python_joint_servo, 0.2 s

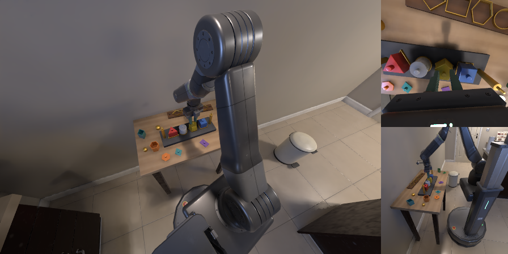R joints -83 42 91 0 47 -5, 184 471 914, 0 0 -100, 100 -3 0, 25. Torso joints 485. Base. Head 54 52. Camera -127 64 1519, 35 49 -79, 81 -58 0
arm.servo_j([-1.447, 0.732, 1.583, 0.000, 0.827, -0.095])
arm.gripper.move(0.025)
torso.move(0.485)
base.move(0.000, 0.000, 0.000)
head.move(0.950, 0.915)

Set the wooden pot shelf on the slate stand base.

arm.servo_j([-1.424, 0.760, 1.481, -0.002, 0.903, -0.339])
base.move(0.000, 0.000, -0.001)
